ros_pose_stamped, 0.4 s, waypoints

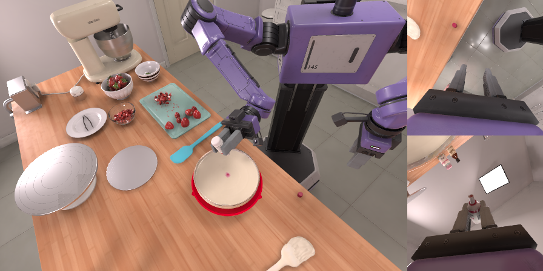R 563 -367 1135, 87 -50 6, 44 81 39, 25. L 517 -4 1066, 0 0 -100, -94 34 0, 40. Camera 883 -318 1593, -61 -17 -78, -15 98 -10
right_pose: {position: {x: 0.5629, y: -0.3669, z: 1.1353}, orientation: {x: 0.304, y: 0.613, z: -0.045, w: 0.728}}
right_gripper: {position: 0.0246}
left_pose: {position: {x: 0.5169, y: -0.0045, z: 1.0658}, orientation: {x: 0.575, y: -0.818, z: -0.002, w: 0.000}}
left_gripper: {position: 0.0402}

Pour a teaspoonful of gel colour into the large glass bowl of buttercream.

right_pose: {position: {x: 0.5639, y: -0.3600, z: 1.1378}, orientation: {x: 0.243, y: 0.616, z: -0.111, w: 0.742}}
right_gripper: {position: 0.0180}
left_pose: {position: {x: 0.5171, y: -0.0041, z: 1.0657}, orientation: {x: 0.575, y: -0.818, z: -0.002, w: 0.001}}
